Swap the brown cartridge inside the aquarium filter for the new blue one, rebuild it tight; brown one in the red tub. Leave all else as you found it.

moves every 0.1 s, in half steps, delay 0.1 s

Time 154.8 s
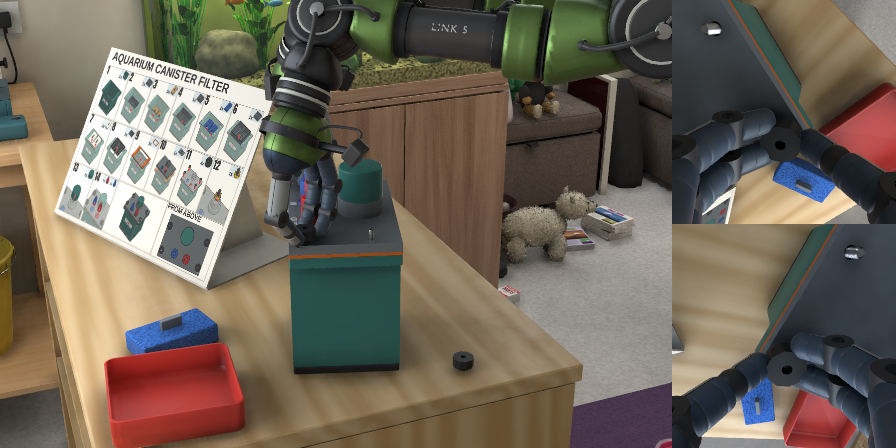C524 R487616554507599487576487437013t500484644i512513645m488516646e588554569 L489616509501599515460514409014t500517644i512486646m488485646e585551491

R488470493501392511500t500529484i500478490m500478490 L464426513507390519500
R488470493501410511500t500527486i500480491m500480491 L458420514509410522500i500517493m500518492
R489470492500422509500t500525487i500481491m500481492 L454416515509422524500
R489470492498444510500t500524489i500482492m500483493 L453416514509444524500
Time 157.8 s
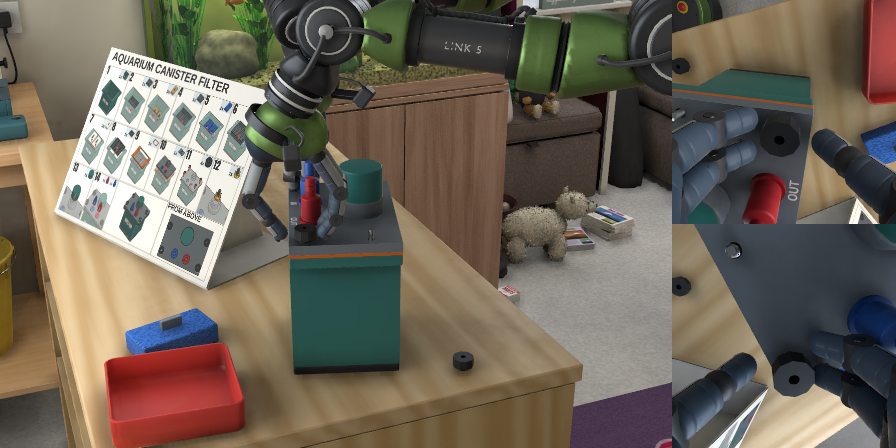C524 R490617554494599490469489406034t500474645i512525645m488525646e576541565 L488615510512599505401512502034t500526645i512475646m488475646e589555486

R439408485
Ri500500501
hold
R452418488492498526500t500505500i500495500m500495500 Lt500495500i500505500m500505500
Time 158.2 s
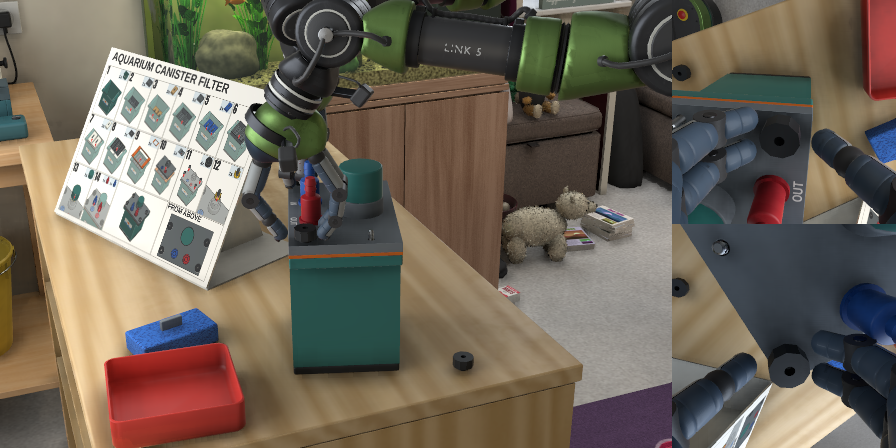C524 R488616554492599490467488406034t500474645i512526646m488525646e576541564 L488615509512599505401512504034t500526645i512475646m488475646e590556486

Rt500504500i500498500m500499500 Lt500496500i500501500m500501500
R450418489493496528500t500514496i500489497m500490498 L489472505502496508500t500486495i500510497m500511497
R450418489493492528500t500504500i500495500m500496500 L488472503502492508500t500496500i500504500m500504500
R450420489495484527500t500503501 L488474503502484508500t500497501m500504501
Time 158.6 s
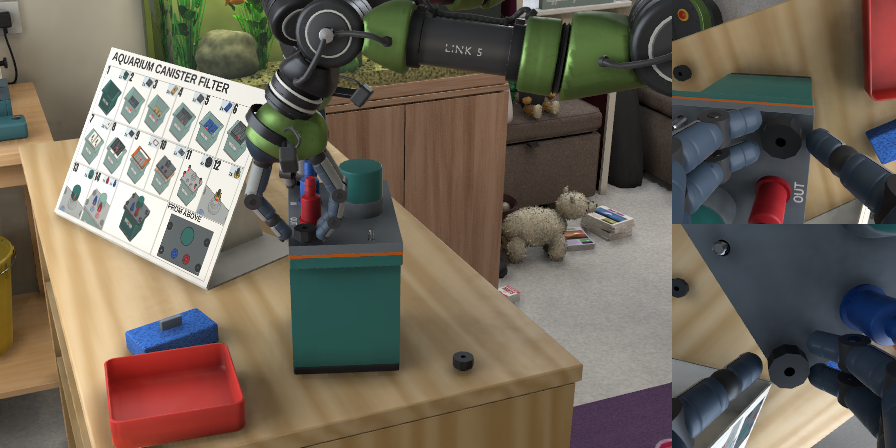C524 R488616554492599490468488406021t500482644i512519646m488520646e576541564 L488615509512599505401512503021t500518644i512480645m488481645e590556486

R455422489494472525500t500500501 L490474503502474508500t500505502i500501501m500497501
R457430490496452524500t500519492i500486495m500486495 L492474502503452507500i500503501
R464440491497416521500t500533480i500474487m500474488 L491472500503416507500t500485494i500511496m500512496
R470448492500382518500t500535476i500472485m500472485 L489468501503382507500t500470485i500521491m500524491
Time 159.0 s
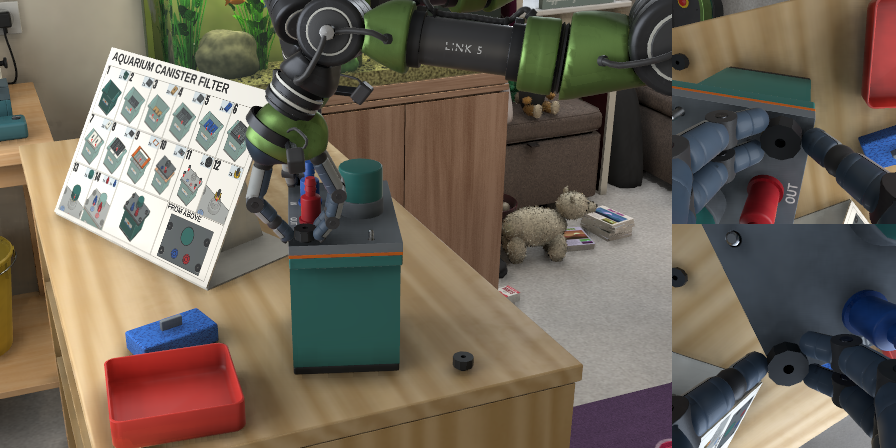C524 R488616554493599488481487403017t500483645i512517646m488518646e578543565 L488616509512599507401513491023t500521645i512482646m488480646e590556486

R475454494501358515500t500533479i500474487m500473487 L486462502504358509500t500459473i500530483m500534483
R480460494502348514500t500532481 L482456504505348511500t500463475m500529485
R483462493502344514500t500533480i500473487m500472486 L478446506507344514500t500465478i500528486
R485464492502350514500 L473438509506352517500t500466479m500528486
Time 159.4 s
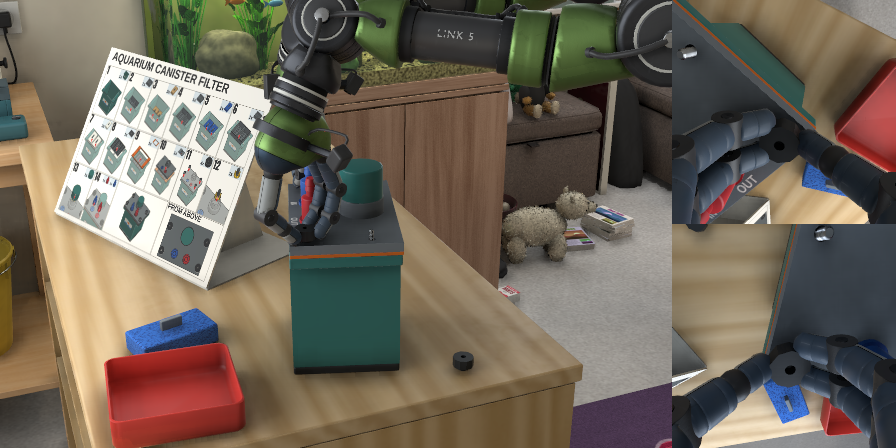C524 R487616554504599486555486418013t500485643i512515645m488516645e587553568 L489616509506599514438514423012t500515642i512486645m488485645e586552490

R485466492502374513500t500532480i500474487 L468432511507376519500i500527486
R486468494501400511500t500532481i500475488m500473487 L464426513506400522500t500467480
R488468494499420512500t500531482m500474488 L458420514507420523500
R488468494498428510500 L454416515509428524500
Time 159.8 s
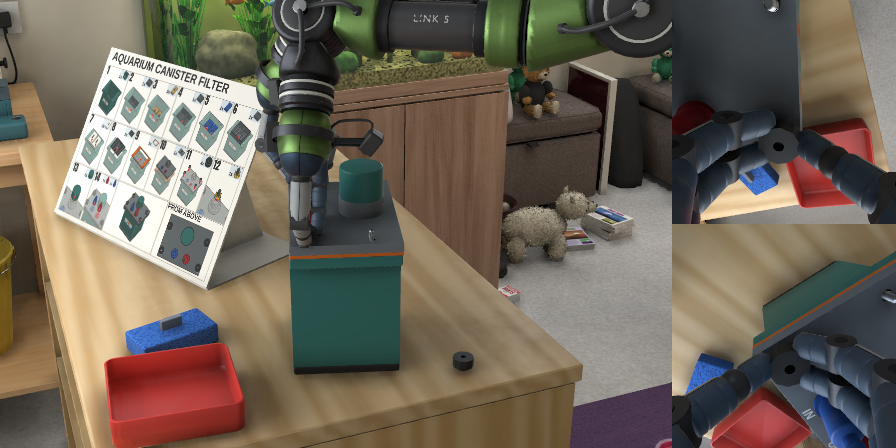C524 R487616554510599491595488471013t500485643i512514645m488516645e589555571 L489616509496599512500512401012t500515643i512486645m488485645e580545493

R490468494498446510500t500529484i500476489m500474488 L451414514509446524500
Ri500477489m500475488 L451414514509466527500
R489468496498486510500t500528485i500478490m500476489 Lt500468481
Rt500527485
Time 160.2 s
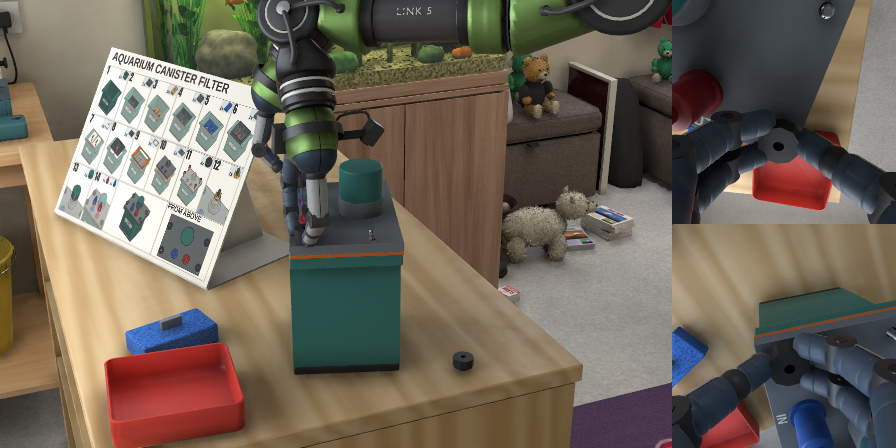C524 R487616553512599494599488499013t500485643i512514645m488516646e590555572 L490616509493599510528511405012t500515643i512486645m488485645e577542494

Rt500527486i500479490m500477489
Rt500526486
Rt500518492i500486494m500485494 Lt500478489i500518492m500519492
R491468495499502507500t500504498i500497499m500496499 L451416513508502525500t500494498i500505499m500505499
R491468495499508507500t500499500i500501500m500501500 L451416513508508525500t500501500i500499500m500499500
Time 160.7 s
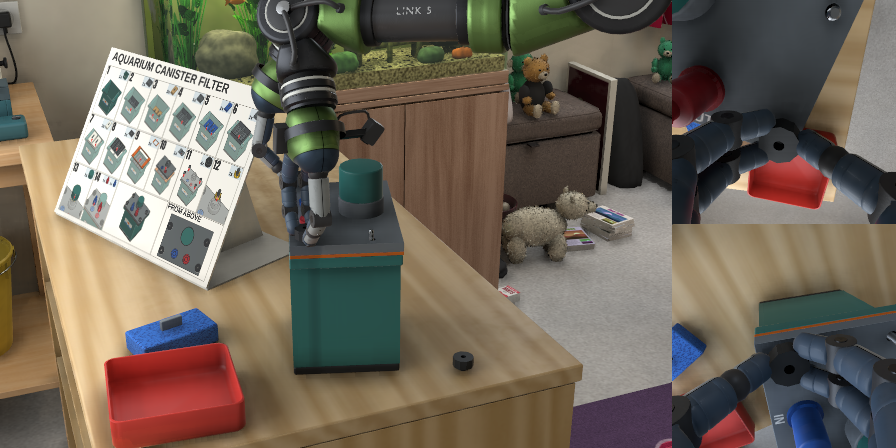C524 R487616553512599494599488500013t500485644i512515645m488516646e590555572 L490616509493599510529512405013t500515643i512486645m488485645e577542494

R489468496499520507500t500498500i500502500m500502500 L452420512506522526500t500502500i500498500m500498500
R489468496497542508500t500498500i500504500m500504500 L456426510505544524500t500503500i500497500m500497500
R490468498497580508500t500496500i500507500m500506500 L462436509504582522500t500504500i500495500m500495500
R490466498495616509500t500493500i500509500m500507500 L469446508502616519500t500507501i500493500m500493500
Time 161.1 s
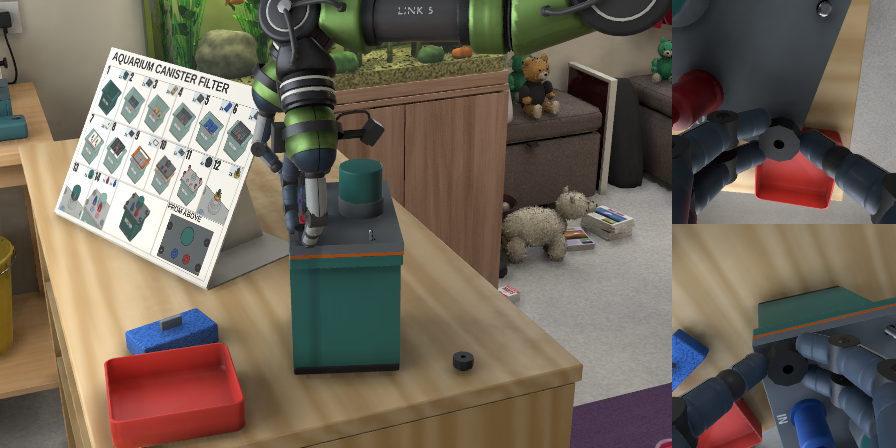C524 R487616553512599492598487487020t500481644i512517646m488519646e589555571 L489616509494599511515512402019t500519643i512482646m488482646e579544493

R486462498495640509500t500492501i500507501 L474456506501640515500t500507502i500493501m500494501
R480456496494652512500t500492502i500504501 L480464505500652513500t500504502
R474448497494658514500t500492502 L486472502499656512500t500502501i500498501
R464438495493656517500t500495502m500500501 L488478503498654510500
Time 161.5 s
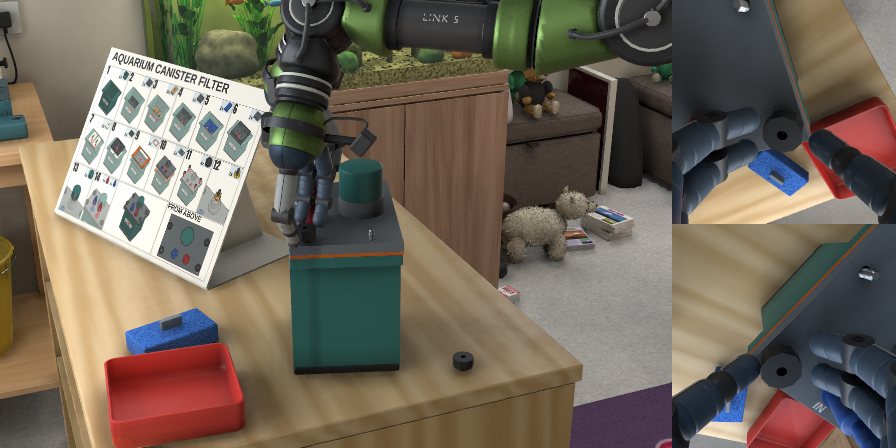C524 R488616553507599486571486431032t500475644i512525646m488525646e588553569 L488614509502599515454514412032t500525645i512476646m488476646e584550491

R461428492493636519500t500501500 L490482503496634511500
R458422491494612520500t500503500 L494484501498612510500t500501500
R453416489493594523500 L494482501500594509500
R452410488492578524500t500502500 L496480502500576509500
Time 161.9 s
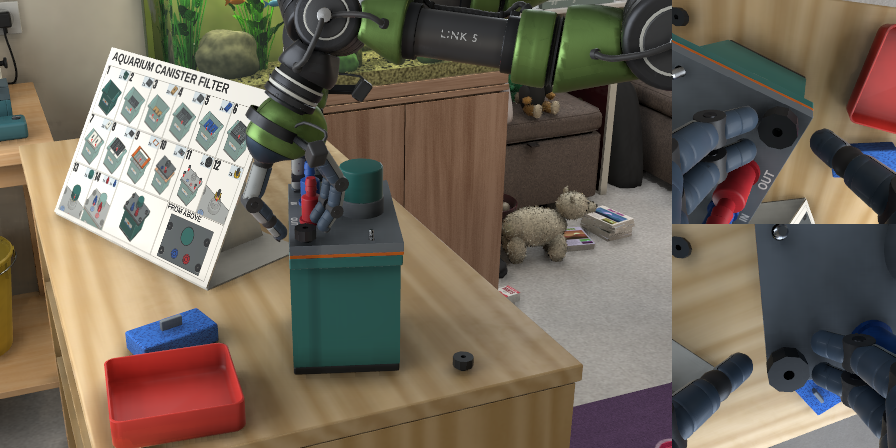C524 R488617554495599488496487401036t500472646i512525647m488525647e579545565 L488615510511599509404512476033t500526645i512475647m488475647e589555487

R449410487491552527500 L493476503500550509500
L491476504502526508500
R445410487
hold
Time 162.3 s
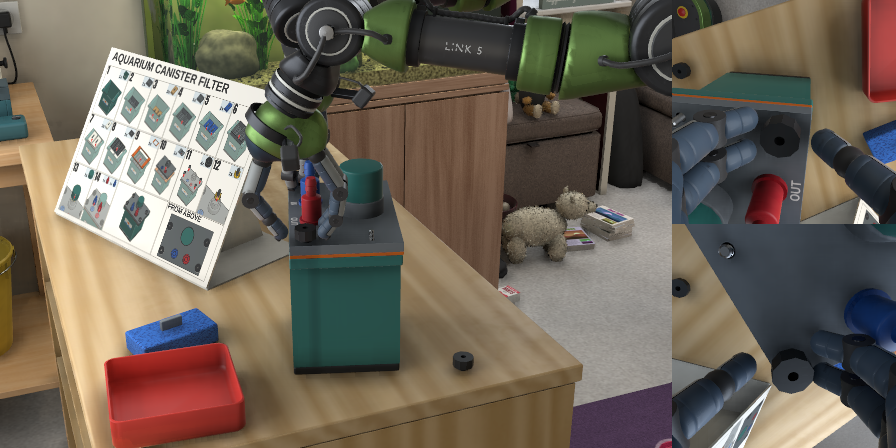C524 R489617554492599490468488406034t500474646i512525647m488525647e576542564 L488615509512599505401512503034t500526645i512475647m488475647e590556486

hold
R452416488494498525500t500503500i500497500m500497500 Lt500498500i500503500m500502500
R452418488494496525500t500505500i500490500m500494500 L490472503502498508500t500490500i500505500m500505500
R450418489495492527500t500505500i500495500 L488472503502494508500i500505500
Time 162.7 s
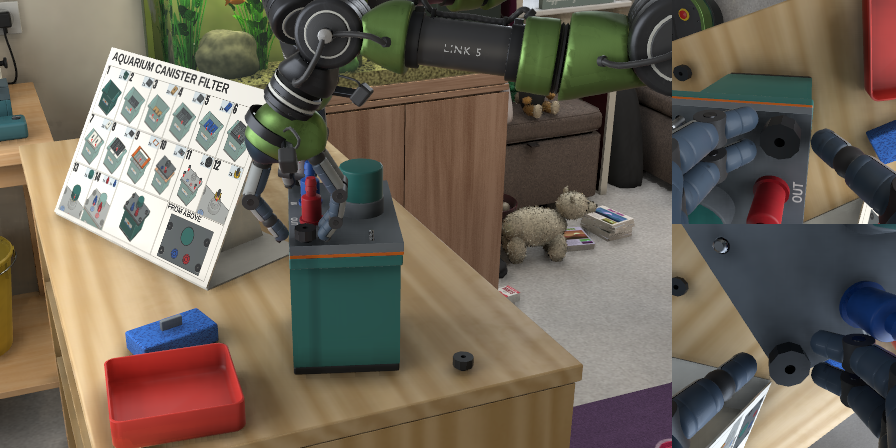C524 R488616554492599490468488406032t500475646i512524647m488524647e576541564 L488616509513599505401513504032t500525645i512476647m488476647e589556486

R450420489495486527500t500505500i500495500m500494500 L488472503502488508500t500496500i500505500m500505500
R452424488495476527500t500505500i500496500m500494500 L489472505502474508500t500499500i500505500m500505500
R457428490496458524500t500501500i500499500m500499500 L489472505502458508500t500501500i500505500m500505500
R464438491497424521500t500509496i500493497m500493497 L490470503502422508500t500493498i500505499m500505499
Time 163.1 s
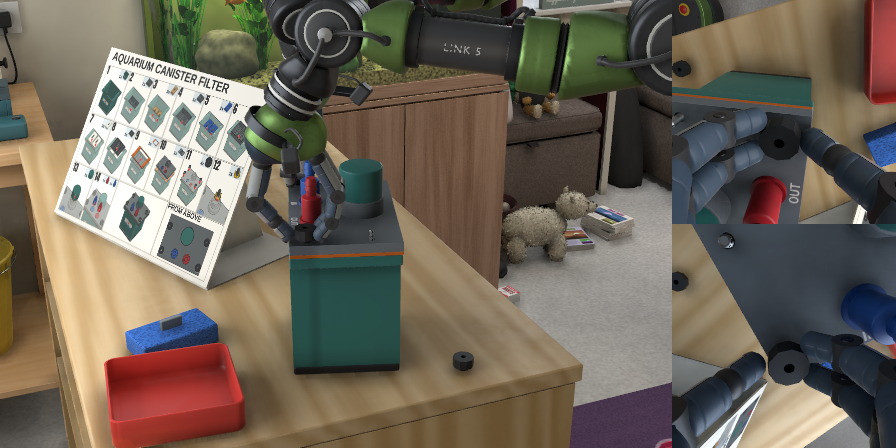C524 R488616554493599489476488404020t500481646i512518647m488518647e577543564 L488616509513599506401513495020t500519645i512482647m488481647e589556486

R470446492498388519500t500518492i500485494m500486494 L487466502504388509500t500481492i500512495m500513495
R475454494499362516500t500523488i500481492m500482492 L486462502505362511500t500474488i500517492m500518492
R480460494501350515500t500526487i500480492m500480491 L484458503505350511500t500473487i500518492
R485464496502346513500t500526486i500480491m500479490 L482450504506344513500t500472485i500522490m500515493
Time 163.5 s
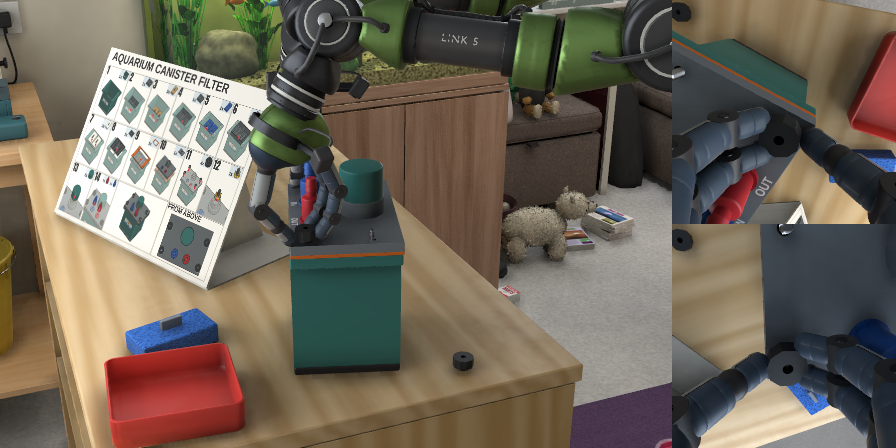C524 R487616553500599485534486407014t500484644i512515646m488515646e585551567 L488616509507599513420514442016t500519645i512481647m488491644e588553489

R488468499503350512500t500527486i500477490m500476489 L480442505507348514500t500471484i500525489
R486456494497504512500t500525487 L487458504503504512500t500473485
Ri500476489 L479452503t500483491i500522491m500504499
Rm500474488
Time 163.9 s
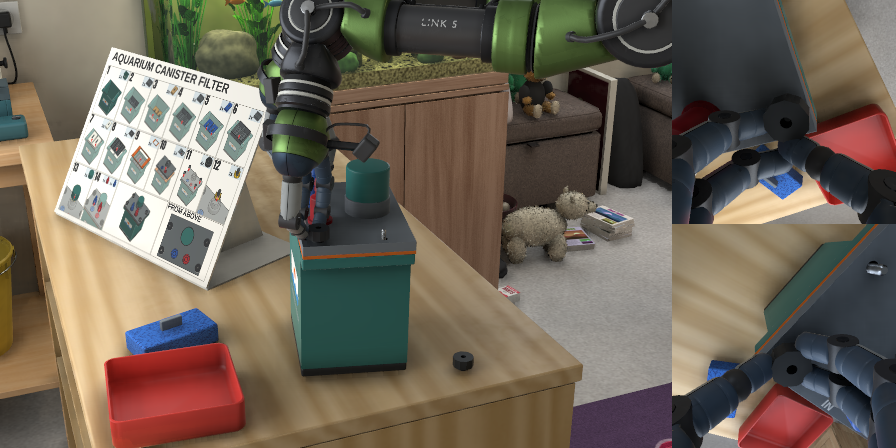C524 R487616552508599486579486441013t500486643i512515646m488516646e587553569 L489616509501599515464514408000t500504639i512485645m488499639e585551491

Lt500486493i500521491m500506498
Lt500488494i500522491m500508497
R485456501 L482456495502506513500t500491496
R486456494497498512500 L486458502503498512500t500493498i500520492m500508498
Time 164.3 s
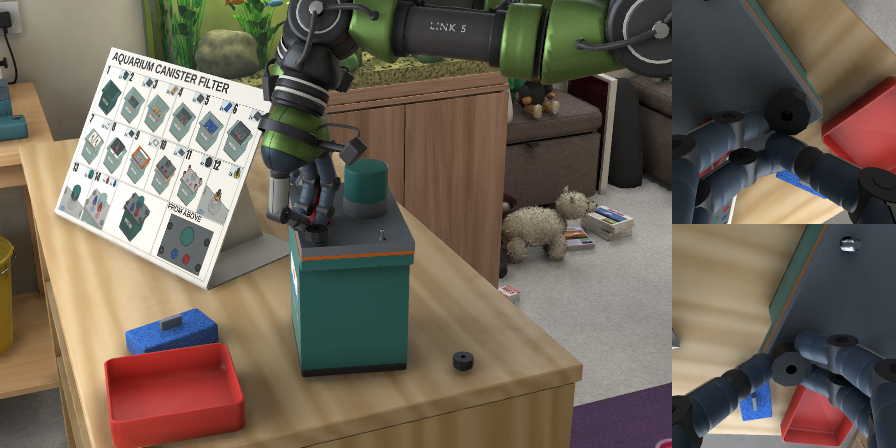C524 R487616552503599485561486422013t500486643i512515646m488517646e587552568 L488616511504599515441514420000t500497637i512487646m488497641e586552491

L486458502t500493497i500520491m500509497
L486458502i500520491
Lt500491495i500519491m500511495
L482456500
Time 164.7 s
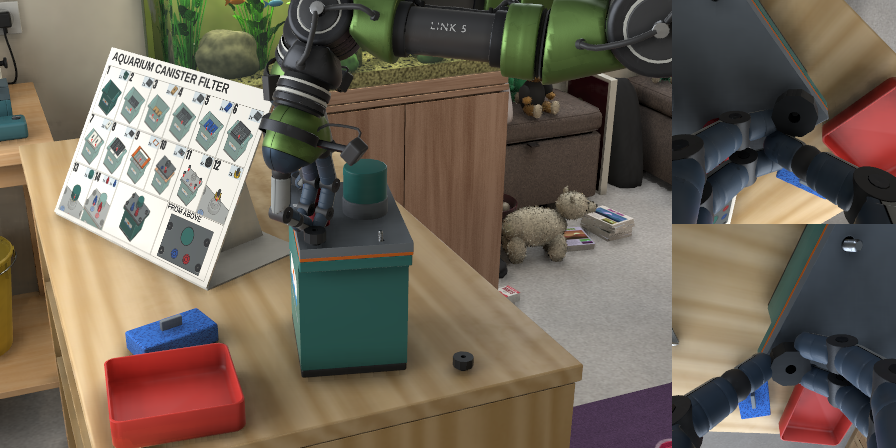C524 R487616552503599485562486423013t500485643i512515646m488516646e587553568 L489616511504599515442515420000t500497638i512490646m488496642e586552491

Li500518491
R486458494497500512500 L484458503504500513500i500518491
Lt500491495i500519491m500511495
R486458494
L484456503
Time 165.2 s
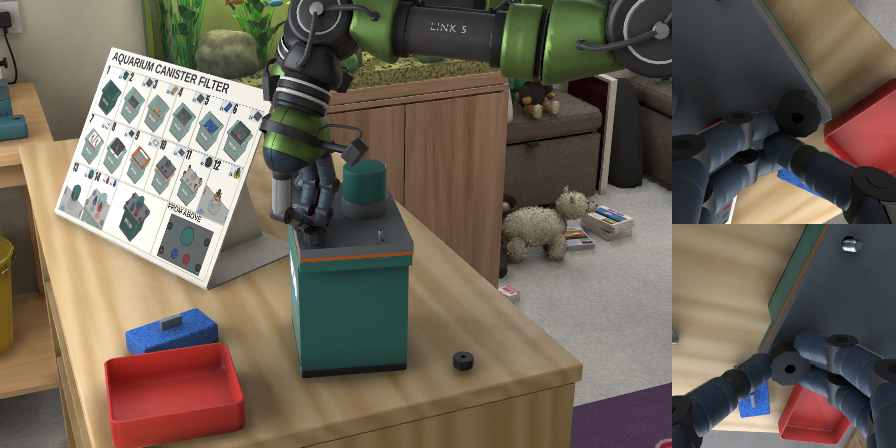C524 R487616551502599484563487423013t500485644i512515646m488516646e587553568 L489616511504599517443516419000t500497638i512492645m488497642e586552491

Lt500490494m500512495
R486458494497500512500 L485458505503500512500
Lt500489494
L484458503i500517491
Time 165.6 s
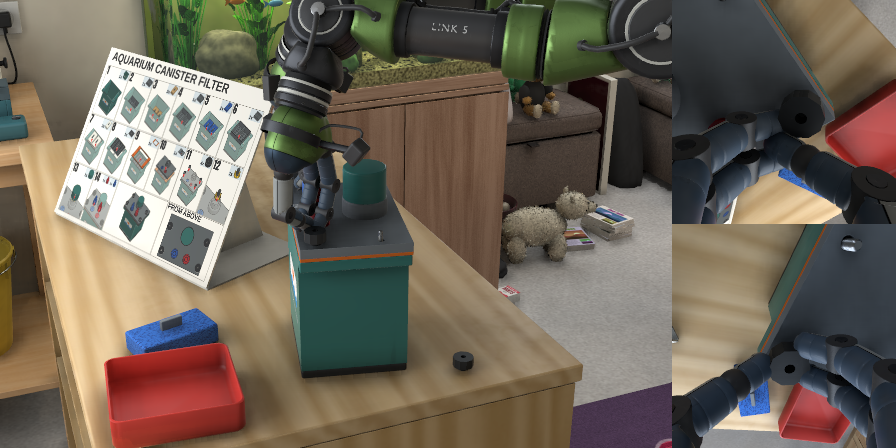C524 R486616551501599484563487423013t500485644i512515646m488515646e587553568 L489616512504598517444517419000t500497639i512494645m488497643e586552491

Lm500512494
Rt500520490i500482492m500480491
Rt500508497i500493497m500492497 Lt500497498i500509495m500505498
Rt500499500i500501500m500501500 Lt500516504i500492500m500488502
Rt500498500i500502500m500502500 Lt500531506i500479501m500476503
Rt500498500i500503500m500503500 Lt500532506i500477501m500473503
